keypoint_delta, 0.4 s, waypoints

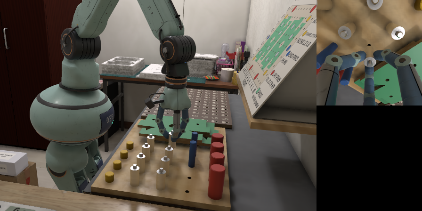R 56 354 772, 0 100 0, -12 0 99, 15, tips 0 -15 145, 14 9 146, -12 7 146. Base. Camera 1311, 1 32 95, 100 -3 0

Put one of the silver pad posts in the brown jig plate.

R518467551500500492499500509t500527482i465480470m533481471 B500500500
